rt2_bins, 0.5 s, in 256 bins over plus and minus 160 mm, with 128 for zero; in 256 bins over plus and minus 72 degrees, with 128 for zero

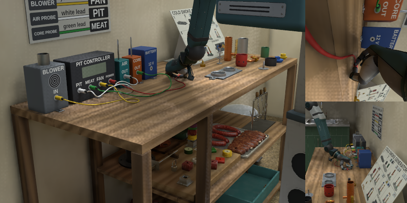R 714 -173 801, 40 -62 -67, 86 51 4, 3, tips 17 32 105, 19 56 106, 6 44 71. Base. Camera -511 832 1192, 78 -55 -30, -58 -81 -2

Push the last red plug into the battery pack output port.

0 126 129 126 142 136 119 255 128 121 132 126 135 133 128 128 125 128 128 128
